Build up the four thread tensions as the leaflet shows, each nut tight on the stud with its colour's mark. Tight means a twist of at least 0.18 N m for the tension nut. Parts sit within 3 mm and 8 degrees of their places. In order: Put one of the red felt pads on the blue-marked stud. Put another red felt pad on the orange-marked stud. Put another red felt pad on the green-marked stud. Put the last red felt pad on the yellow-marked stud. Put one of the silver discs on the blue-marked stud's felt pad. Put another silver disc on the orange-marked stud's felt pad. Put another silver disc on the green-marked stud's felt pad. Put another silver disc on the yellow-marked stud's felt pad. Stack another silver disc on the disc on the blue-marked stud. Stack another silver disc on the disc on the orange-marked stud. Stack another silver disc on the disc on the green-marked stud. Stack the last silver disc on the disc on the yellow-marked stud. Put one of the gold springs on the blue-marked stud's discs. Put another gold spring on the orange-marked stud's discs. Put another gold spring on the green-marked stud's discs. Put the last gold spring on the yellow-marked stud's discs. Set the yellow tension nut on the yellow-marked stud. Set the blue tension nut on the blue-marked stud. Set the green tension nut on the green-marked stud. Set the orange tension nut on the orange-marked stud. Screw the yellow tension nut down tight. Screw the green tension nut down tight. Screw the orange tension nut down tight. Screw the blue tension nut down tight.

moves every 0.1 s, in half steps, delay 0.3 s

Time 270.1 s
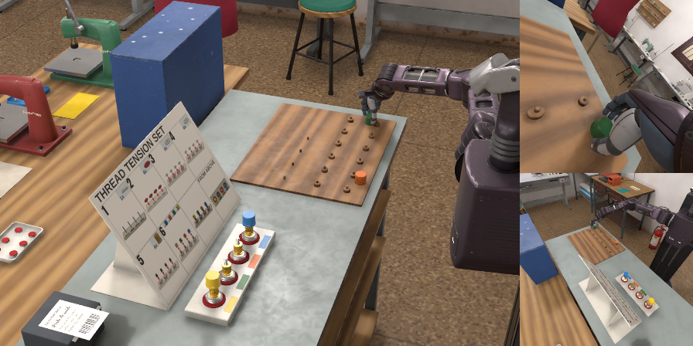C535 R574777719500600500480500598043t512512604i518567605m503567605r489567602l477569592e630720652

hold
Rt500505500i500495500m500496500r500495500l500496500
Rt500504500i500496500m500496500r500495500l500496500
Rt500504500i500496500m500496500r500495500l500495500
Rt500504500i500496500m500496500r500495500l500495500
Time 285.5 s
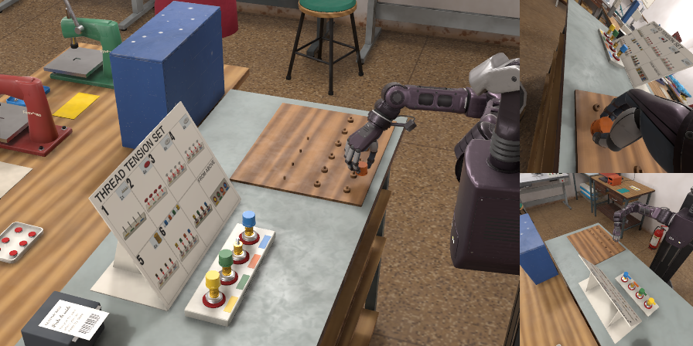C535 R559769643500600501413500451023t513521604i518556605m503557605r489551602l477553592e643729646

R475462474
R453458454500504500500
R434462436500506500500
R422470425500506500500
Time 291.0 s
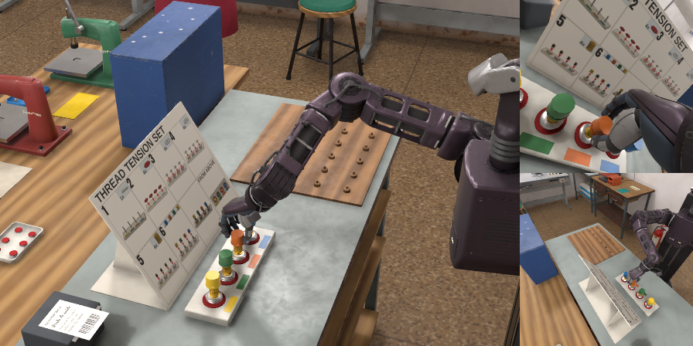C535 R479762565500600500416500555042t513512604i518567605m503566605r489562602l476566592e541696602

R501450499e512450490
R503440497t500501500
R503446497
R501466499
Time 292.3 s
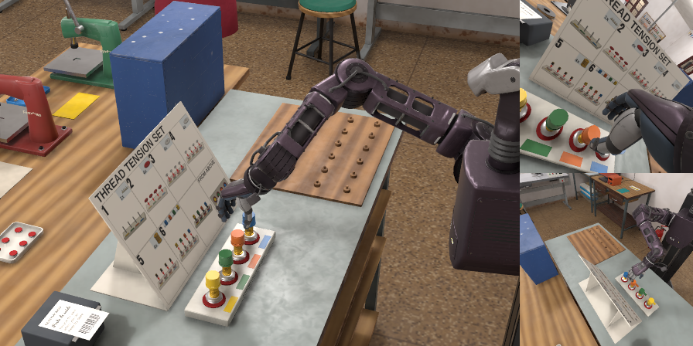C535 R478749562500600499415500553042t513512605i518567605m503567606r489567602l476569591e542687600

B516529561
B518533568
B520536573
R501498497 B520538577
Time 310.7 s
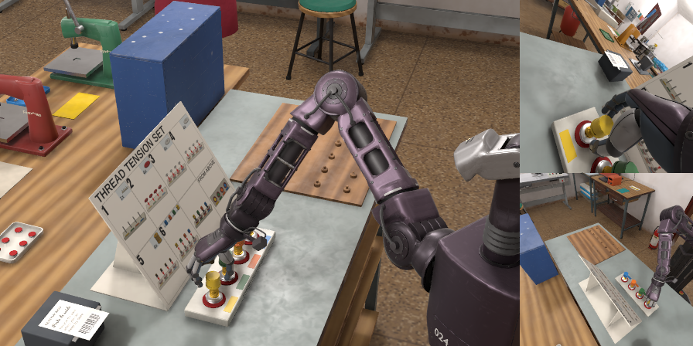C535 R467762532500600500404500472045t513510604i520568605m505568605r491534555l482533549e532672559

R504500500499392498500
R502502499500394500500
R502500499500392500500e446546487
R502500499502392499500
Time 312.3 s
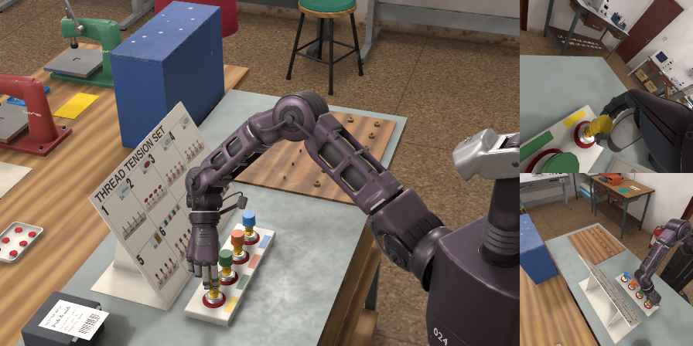C535 R467763532500600500487500401021t510522604i520556604m504555604r491534552l482533547e513675546

R501498497500610500500
R501498497499608498500i499486496r500501498l500500498
R502498496499608498500t507529488m500490496
R502498496500608500500e513568553
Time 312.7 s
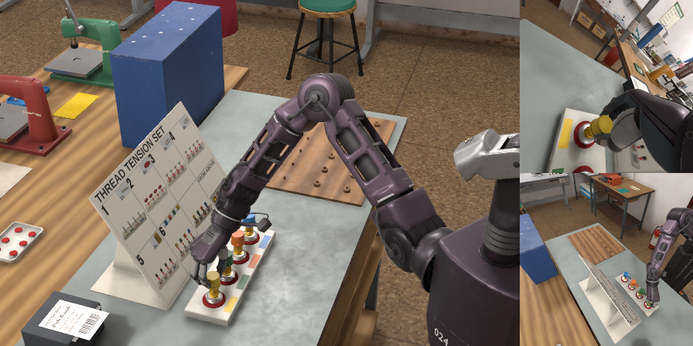C535 R467763532499600500419500441021t510521604i519556604m504554604r492534550l482534545e525667550

R501500494502610499500t507527490i497486496r500501499l500501499
R498498494502610499500t506525491m501490496r500501499
R500498496500604500500t504519494i498489497m501493497e438540485
R500500496501570502500t501507498i500496499m500497499l500499500e450518477
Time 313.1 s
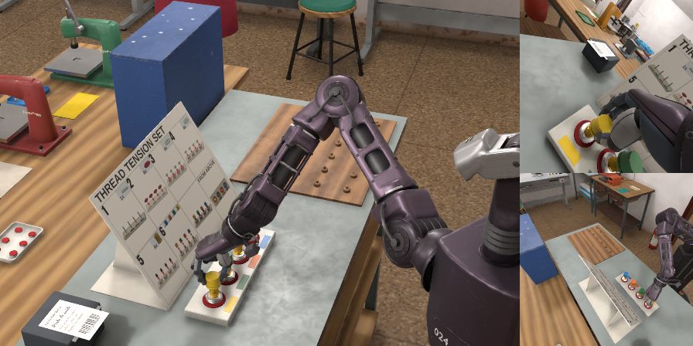C535 R467763532500600499402500517021t512522604i521557605m504555604r492534548l482534543e533677563

R500500496503530501500t500499500i501501500m499501500r500499501e475498483
Rt501497500i501503500m499503500
Rt501496500i501505500m499505500
Rt502489500i500512500m500512500r500500502l500500501
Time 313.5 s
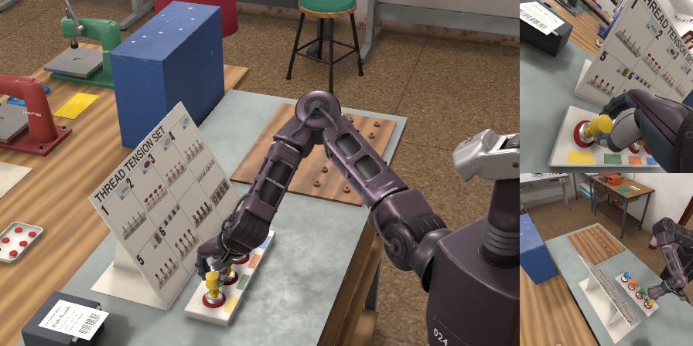C535 R467763532500600500429500570023t511521604i521557605m504556605r492535548l482534543e523685561

Rt501491500i499509500m501510500r500501504l501499504
Rt501494500i499505500r500500504
R501498497i499500500m501501500r500500503
R501498497500476500500l500500503
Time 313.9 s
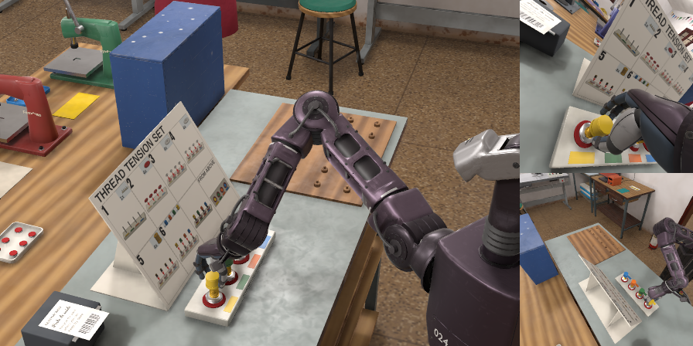C535 R467763532500600500430500571039t512514604i521566605m504565605r492534550l482534544e522684560

R501500497500434500500r500500502
R501498497500402500500l500500502
R503498498500390500500e552452500
R502498499500388500500r500499501l500500501
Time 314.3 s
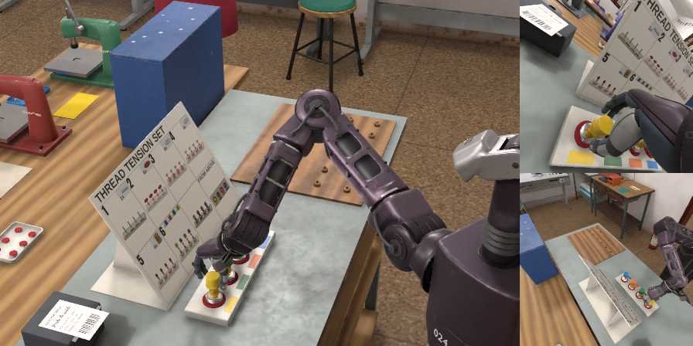C535 R467763532500600500421500562045t513510604i520568605m505568605r492534553l482533548e523683560

R500498500498388501500
R499498498498390501500
R498496497498390501500e445472440
R500498496500390500500
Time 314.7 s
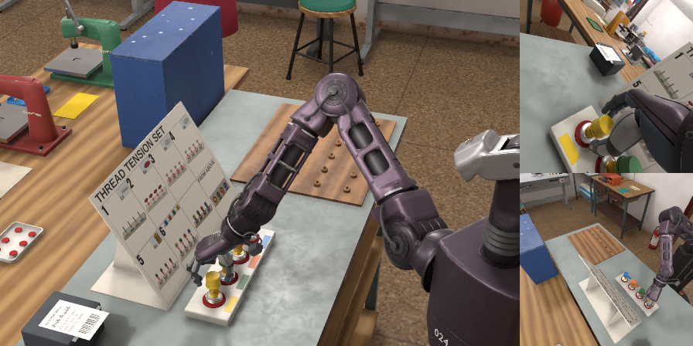C535 R467763532500600500403500477045t513510604i520568605m505568605r492534555l482533550e532671558

R503500498500390500500
R504502500499390498500
R502500499501390497500
R502500499502390499500
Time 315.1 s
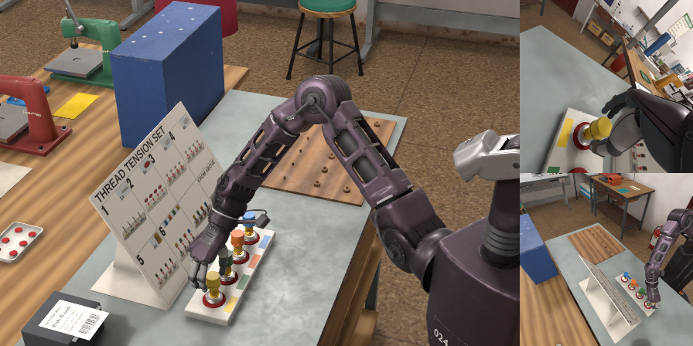C535 R467762531499600500441500419045t513510604i520568605m505568605r492533555l482533550e523668549

R501500497500392500500e448550481
R502500499499414498500t500513501i500488500m500489501
R503500498499456498500
R503498498500486500500t500512500i500489500m500489500
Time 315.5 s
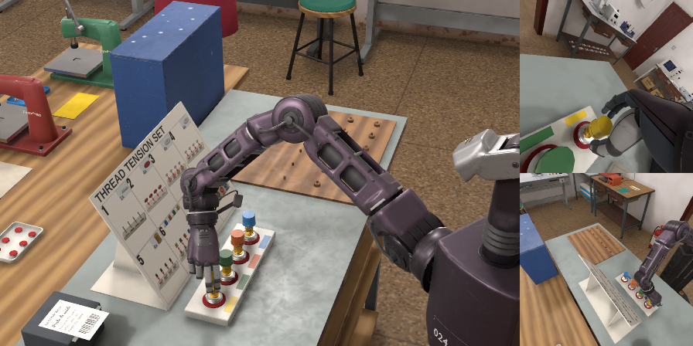C535 R467762532500600500519500402045t513510604i520568605m505568605r492533555l482533550e513676547

R503498498500494500500t500500499
R502498496500520500500t501509497i499496498m500497498
R501500497500568500500t502522493i498491497m500492496r500500498l500500498
R502498499501600502500t504533487i498486495m500487494l501500498
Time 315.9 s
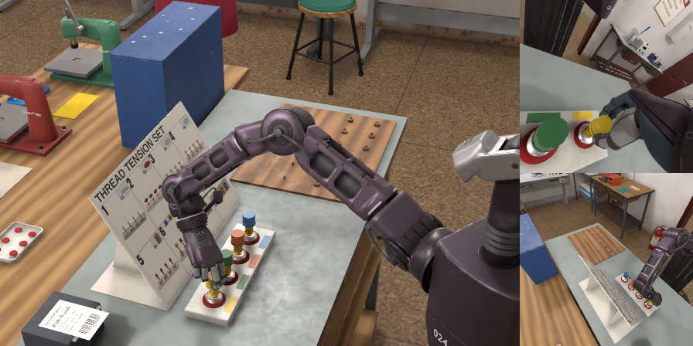C535 R467762532500600500549500413025t512519605i521556606m505557606r492533555l482533550e507682544

R502496499500612500500r500500497e550452515
R501496497500614500500t504532487i497484494m500486494l501501498
R500496496500614500500t505531487i497485495r500500498
R500496496501614502500t505530488i497486495m499487495r500500498l500500498
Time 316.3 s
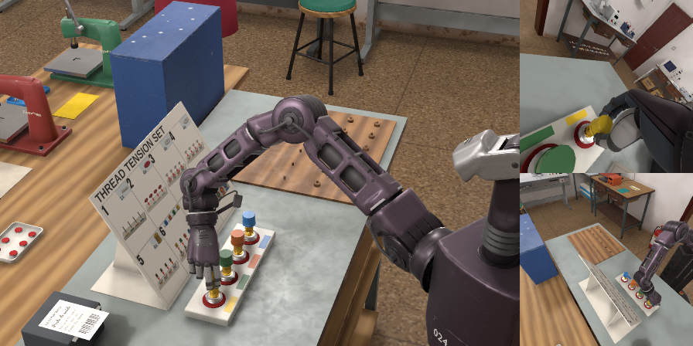C535 R467763532500600500499500400022t512521604i521555605m505556604r492533554l482533548e513677547

R501498497501612502500t506529489i497487496m499488495r500500498l500500498
R501498497500612500500t506526491i497489497m499490496r500500498
R501498497499614498500t506524492i498490497m500491497r500500498l500500498
R501498497499614498500t505522493m500492497r500501498e521558555
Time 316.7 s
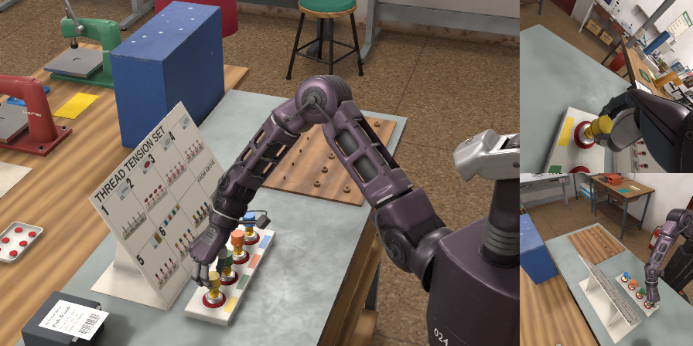C535 R467763532500600500425500434021t511521604i521554605m505555605r492533551l482533546e524668550

R500498496502610499500t505520494i498490497l500501498
R500498496503612501500t504519494m500492497
R500498496501612502500t504518495i498490497r499501499e437550491
R501498494501588502500t502510498i499495499m500496499e442524476
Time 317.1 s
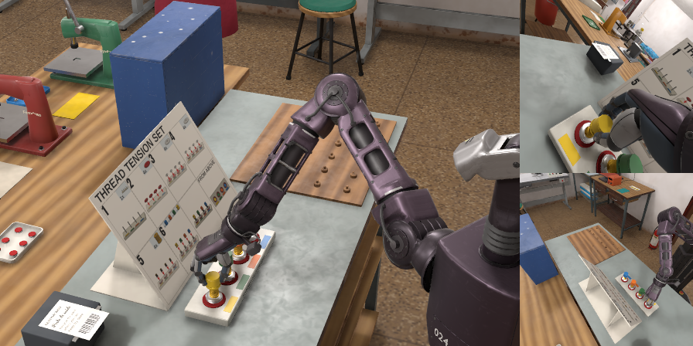C535 R467763532501600499401501511022t512522604i521556605m505556605r492534549l482533544e533675561

R500498496502548499500t500501500i501500500m501500500r500500501l500499501e463504476
R500498496500518500500t500498500i500502500m500502500r501499501
Rt500496500i500504500m500504500
Rt501490500i500510500m500510500r500500502l500500501
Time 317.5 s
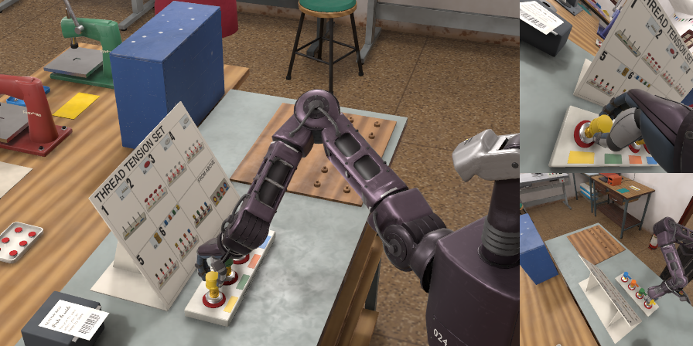C535 R467763532500600500433500574023t512521605i521557606m505557605r491535548l482534543e521683559

Ri499511500m500512500r500500502l500500503
Ri499507500m500507500r499501504
Rt500498500r499500503
R502500499500492500500m500499500r500500503l500500501
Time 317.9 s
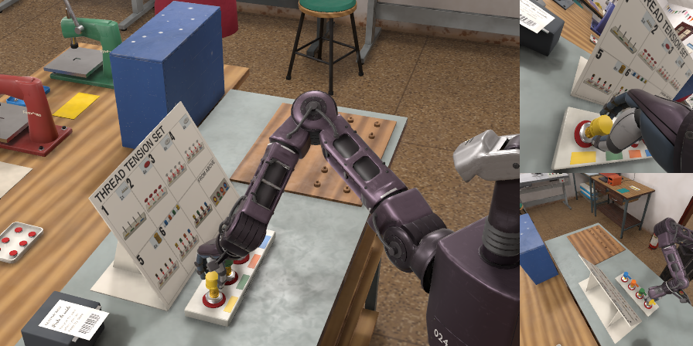C535 R467762532500600500434500575037t512514605i521564606m505564606r492534550l482533544e521683559

R501500497500454500500r500500502l500500501e527472504
R501498497500412500500r500500502l500500501
R502498499500390500500l500500501
R502498499500386500500l500500501e547458499
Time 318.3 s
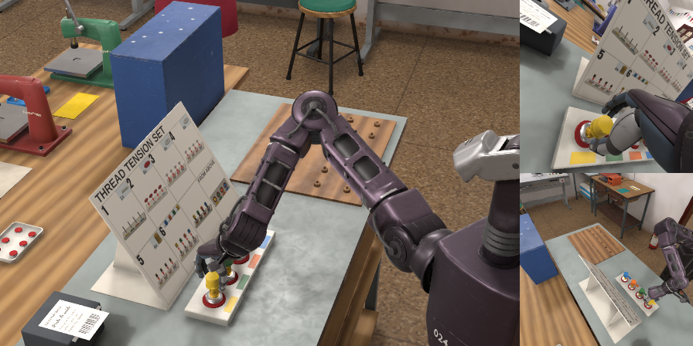C535 R467763532500600500430500571046t513510605i520568606m505568606r492534553l482533547e521683559

R500498500500386500500l500500501
R499498498501386502500
R499498498499388503500l501500501e463470450
R501498497498386501500
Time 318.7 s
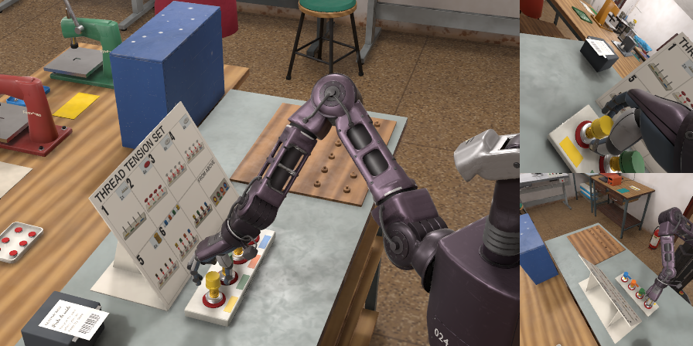C535 R467763532501600500400501500045t513510605i520568606m505568606r492534555l481533548e531674560

R503500498499384498500
R502500499499384498500
R502500499499388498500
R502500499500388500500l500499501
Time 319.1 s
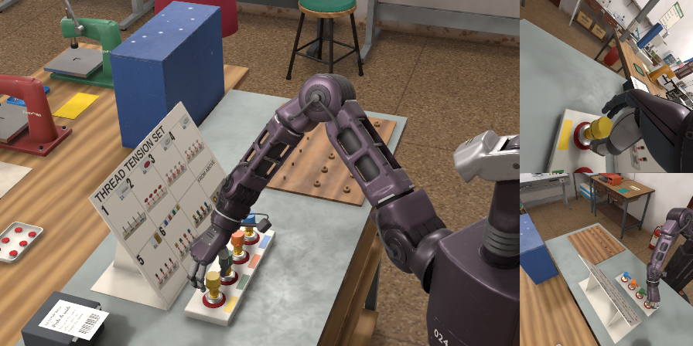C535 R467762531499600500441500419045t513510605i520568606m505568606r492534555l482533549e522669549

R502500499500388500500
R502500499502396499500t500506500i500494500m500494500
R502500499502432499500t500512500i500488500m500488500
R502498499500472500500t500512500i500487500m500488500
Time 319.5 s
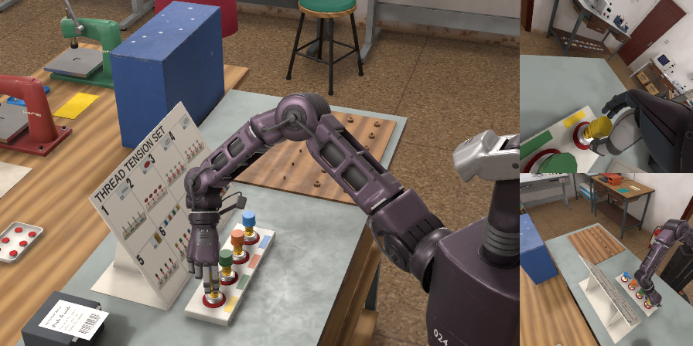C535 R467763531500600500511500401045t513510605i520568606m505568606r492534555l482533550e514676548

R503498498500492500500t500503499i500497499m500498499
R503500498500502500500t501512497i499494498m500495498r500500499l500501499
R502500499500538500500t503524492i498489496m500490495r500500497l501500498
R502498496500576500500t504531488i498484495m500486494l501500498e533472519
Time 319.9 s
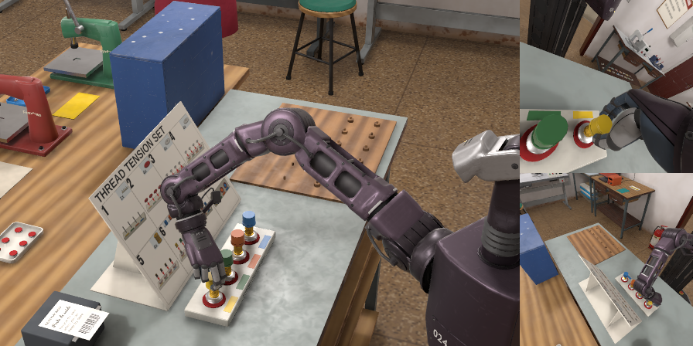C535 R467763532500600500551500414025t512519605i520558606m505557605r492534555l482532550e507683545

R503496498500596500500t504526490i498486496m500489496l501500498
R503496498500600500500t504528489r500500498l501500498
R502498496500600500500t505529488i498486495m499488495r500500498l500500498
R502498496500602500500t506529488r500500498l500500498
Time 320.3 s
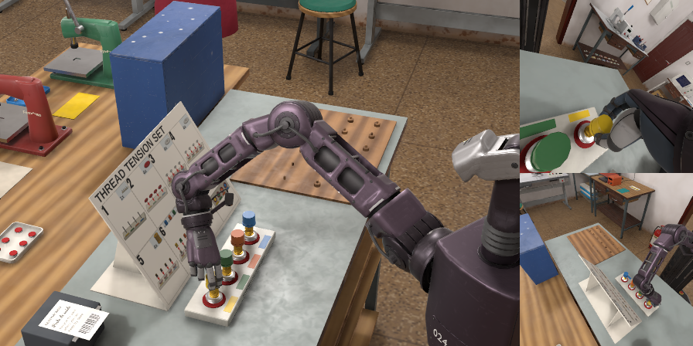C535 R467763532500600500517500401021t511522604i520556605m505555604r492534553l483533548e511680547

R502498496500600500500t506528488m499489495r500500498l500500498
R501498497500600500500t507527489i498487496r500500498
R501498497500600500500
R500498496501602502500m500490496r500501498l500501499
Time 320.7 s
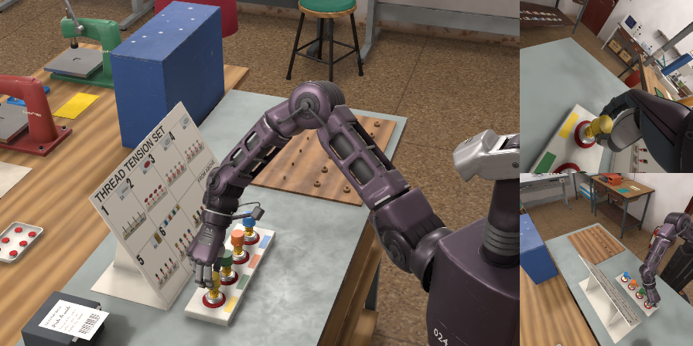C535 R467763532500600500447500415021t510522604i520556605m505555604r492534550l482533546e521671550

R501498494500602500500
R501498494500600500500
R501498494502598499500e485542521
R501498494502600499500t505526490r500501499l500501499
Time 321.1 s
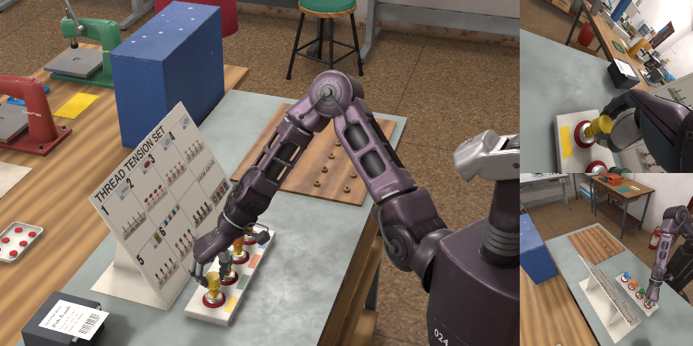C535 R467763532500600500404500474021t511522604i519556605m504555604r492534548l482533544e530669555

R498498494500602500500
R500498496500594500500t504520494i499490497m500492497e441526478
R500498496502562499500t502507499i500497499m500497499e455500470
R500498496503526501500t500499500i500501500m500501500r500499501l500499501e476490477
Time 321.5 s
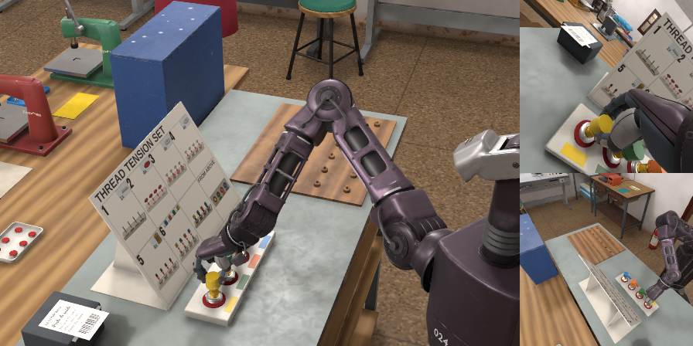C535 R467763532500600500411500545021t511522604i519556605m504555604r492535547l482534543e529678561

R500498496501508502500t501497500i500503500m500503500
Rt501495500i500505500m500504500
Rt502489500i500511500m500512500r500500503l501499502
Rt501491500i500508500m501511500r500499503l501499504
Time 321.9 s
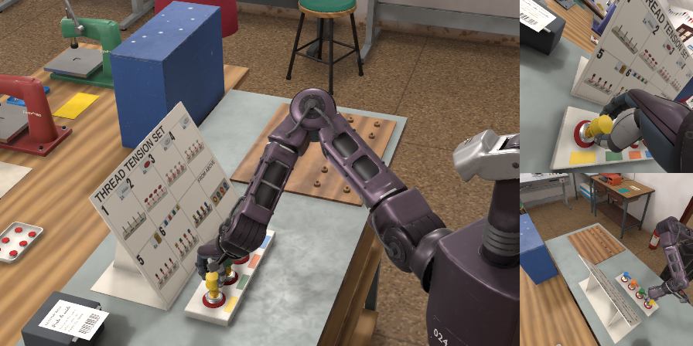C535 R467763532500600500433500575025t510520604i520558605m504557605r492535548l482534543e520681557

Rt501495500m501506500
Rr499501503
R502500499500474500500r500500503l500500502
R502498499500430500500r500500504
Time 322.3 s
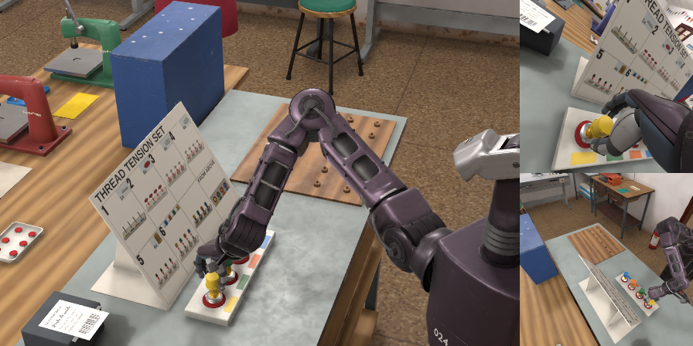C535 R467763532500600500434500575045t512510604i520568605m505568605r492534551l482533547e520681556

R502496499500400500500r500500502e558460513
R503498498500390500500r500500501l500500501
R501498497500386500500
R499498498500386500500
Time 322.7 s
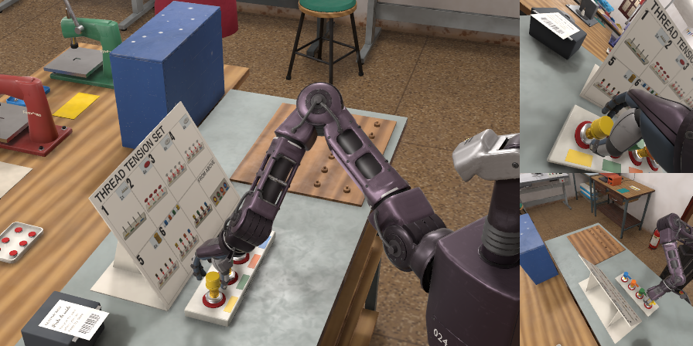C535 R467763532500600500413500550045t512510604i520568605m505568605r492534555l482533549e524678558

R499498498500386500500
R499498498498386501500e461486461
R501498497500386500500
R502500499499386498500
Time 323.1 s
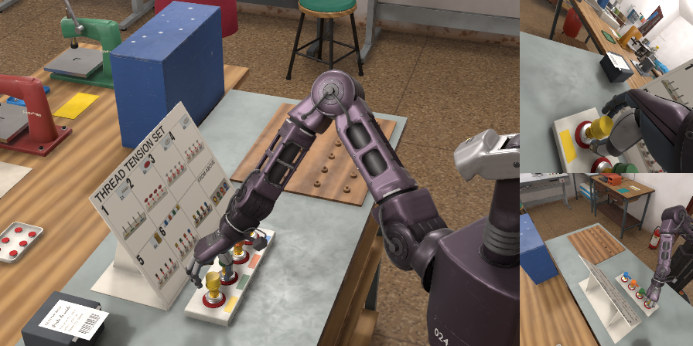C535 R467763532500600501405500469045t512510604i520568605m505568605r492534555l482533550e531670557

R502500499499388498500
R502500499500388500500
R502500499500386500500
R502500499502388499500
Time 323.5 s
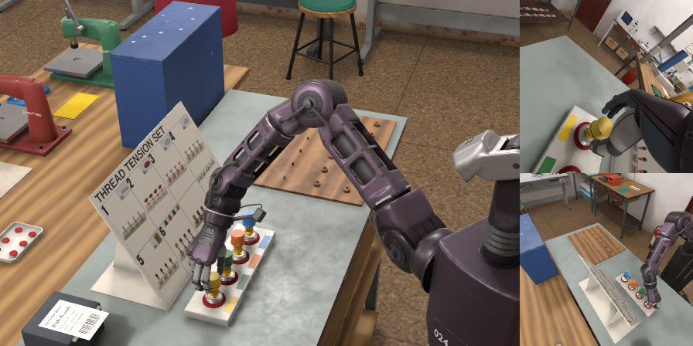C535 R467763531500600500459500409045t512510604i520568605m505568605r492534555l482533550e522671550

R502500499502412499500t500513500i500488500m500489500
R502500499499454498500
R502498499499484498500t500511500i500489500m500489500
R503498498500494500500t501502500i500499500m500499500
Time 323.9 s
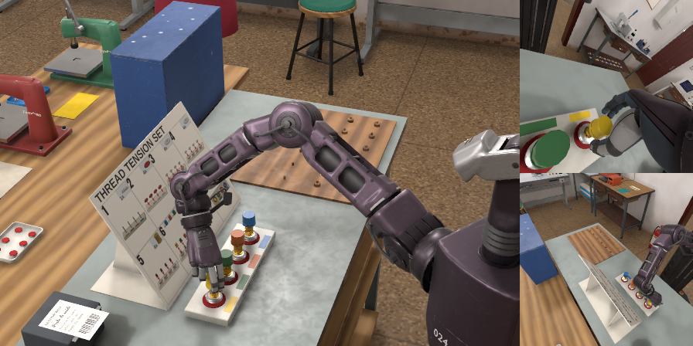C535 R467763532500600500539501408044t512511604i520567605m505567605r492534555l482533550e511681549

R502500496501518502500t501512497i499496498m500497498r500500499l500500499
R501500497500560500500t502522492i499491496m500493496r500500497l501500498
R501498497500590500500t503526490i499489496m500490496e538466518
R502498496500600500500t504528489i498488496m499490496l501500498
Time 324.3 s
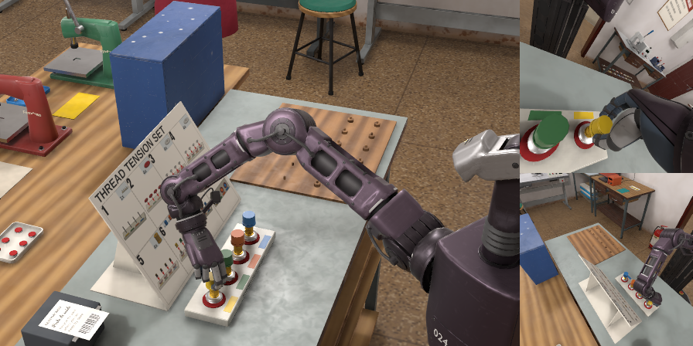C535 R467763532500600500551500414026t512519605i520557606m505558605r492534555l482533550e508684547

R502496496500602500500i498487496m499489496r500500498l500500498
R501496494500600500500t505529488i498485495m500487495r500500498l500500498
R500498496500600500500i498485496r500500498l500500498
R500498496500602500500t505530488r500500498
